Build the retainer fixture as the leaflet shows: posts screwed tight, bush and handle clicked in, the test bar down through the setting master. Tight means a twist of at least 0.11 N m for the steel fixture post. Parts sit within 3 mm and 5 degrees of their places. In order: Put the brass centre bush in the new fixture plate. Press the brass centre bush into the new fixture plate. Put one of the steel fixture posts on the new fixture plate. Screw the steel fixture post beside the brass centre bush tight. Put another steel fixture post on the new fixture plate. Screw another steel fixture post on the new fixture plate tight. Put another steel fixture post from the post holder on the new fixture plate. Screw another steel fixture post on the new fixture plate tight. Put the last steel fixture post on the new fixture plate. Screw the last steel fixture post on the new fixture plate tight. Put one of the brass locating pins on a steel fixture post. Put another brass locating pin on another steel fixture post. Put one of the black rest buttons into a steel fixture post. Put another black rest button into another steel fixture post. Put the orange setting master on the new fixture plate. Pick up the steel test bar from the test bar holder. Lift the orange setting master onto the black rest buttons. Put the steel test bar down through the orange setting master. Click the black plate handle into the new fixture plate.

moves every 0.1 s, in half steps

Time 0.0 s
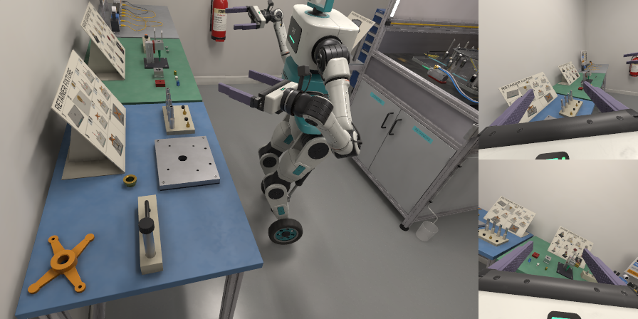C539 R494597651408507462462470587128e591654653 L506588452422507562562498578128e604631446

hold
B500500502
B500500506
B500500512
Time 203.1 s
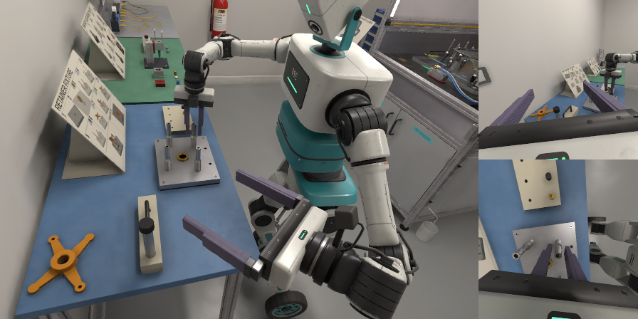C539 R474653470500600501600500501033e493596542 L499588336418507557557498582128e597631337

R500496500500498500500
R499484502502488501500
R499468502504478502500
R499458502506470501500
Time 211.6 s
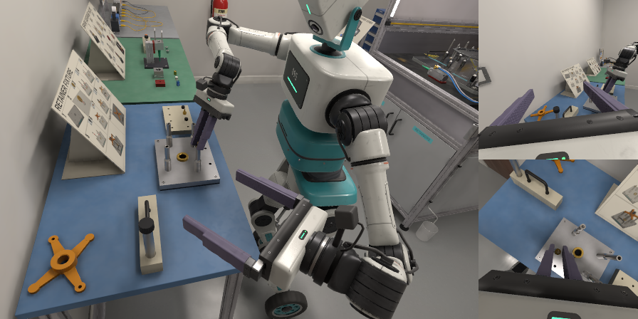C539 R481641435472593474431500573031e487578527 L499588336418507557557498582128e597631337

hold
hold
R500496500500502500500
R499478502500506500500
R496454509500512500500
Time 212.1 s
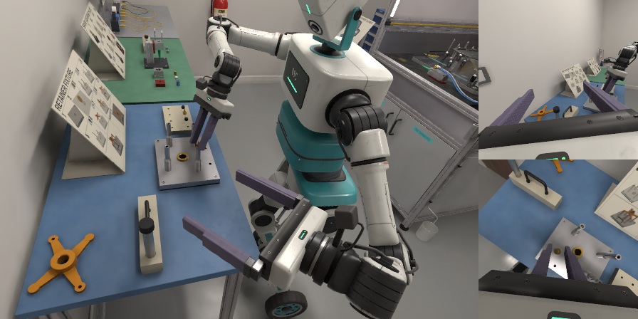C539 R480639435472592474433500574033e487577527 L499588336418507557557498582128e597631337

R490438533500522500500
R482434560500530500500e513458539
R475464585500532500500e520474564
R471500601502530501500
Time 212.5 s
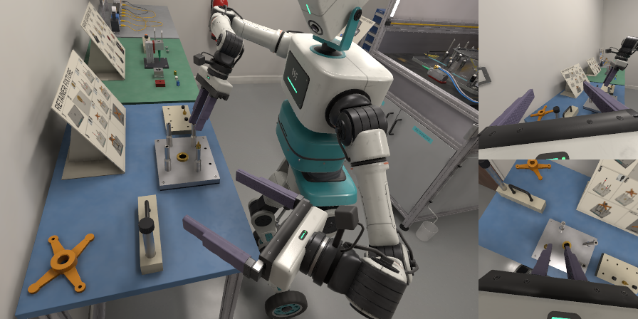C539 R477628447467592480449500586033e490570536 L499588336418507557557498582128e597631337

R469524604502526501500
R470534603500524500500
R472538603500522500500
R472540603502522501500
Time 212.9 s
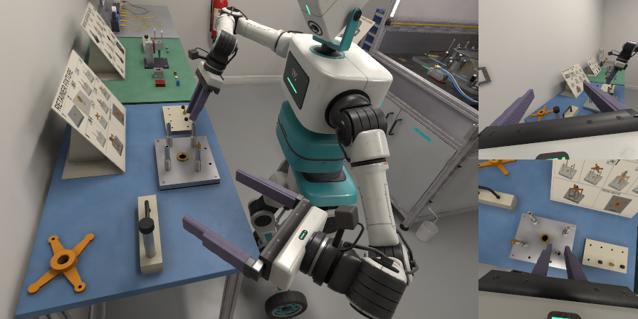C539 R470634470464592486466501594033e498575555 L499588336418507557557498582128e597631337

R472540603502522501500e551520573
R473538602502522501500e555514568
R473538602502522501500e556518562
R473538602500524500500e557518554
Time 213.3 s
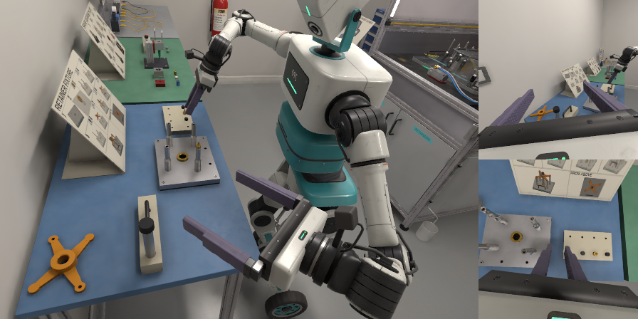C539 R464643493462592493482500598033e510580570 L499588336418507557557498582128e597631337

R472538603500524500500
R472540603502524501500
R473542602502526501500
R475550596500526500500
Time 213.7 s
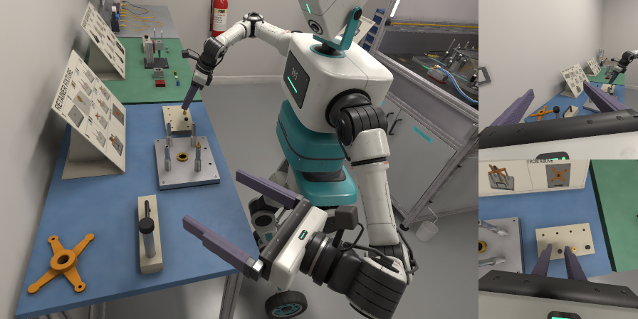C539 R458652515461592501501500600033e522583579 L499588336418507557557498582128e597631337

R480556574499522502500
R486558551501516503500
R493552525
R499540508
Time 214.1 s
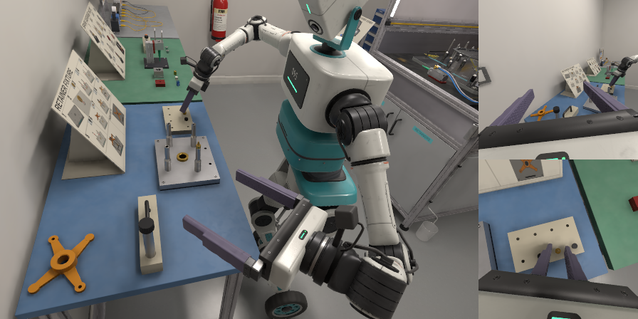C539 R455664527461592505512500599033e526586582 L499588336418507557557498582128e597631337

R500522500
R500508500
hold
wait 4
R499500497500500500468
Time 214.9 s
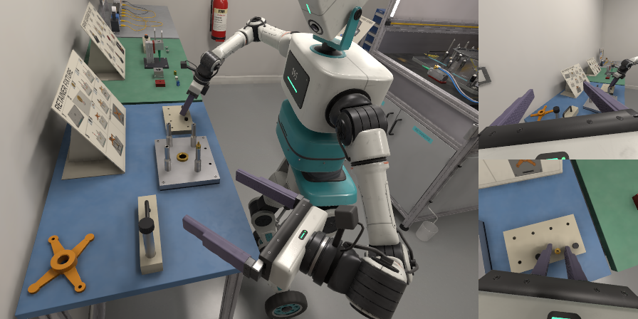C539 R455667528461592505512500599033e526587582 L499588336418507557557498582128e597631337

hold
hold
hold
hold
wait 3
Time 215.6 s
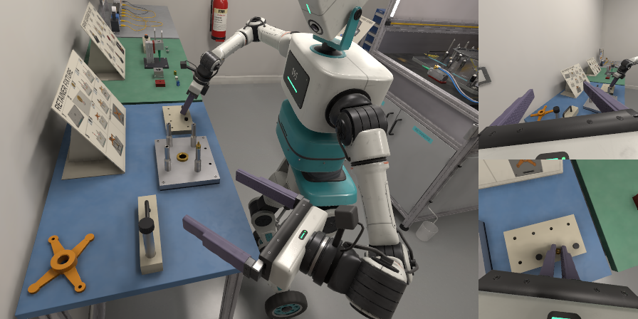C539 R455667527461592505512500599014e526587581 L499588336418507557557498582128e597631337

R500478500
R500456496500498500500
R497444477500492500500
R496442455500486500500e480482491
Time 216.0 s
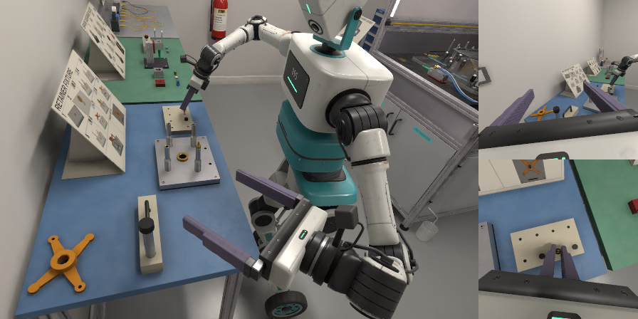C539 R454659525460592504510500600014e526585582 L499588336418507557557498582128e597631337

R494448430500480500500e461478479
R493456412500478500500e447486466
R492460405500478500500e442490459
R492462405498478499500e444488453
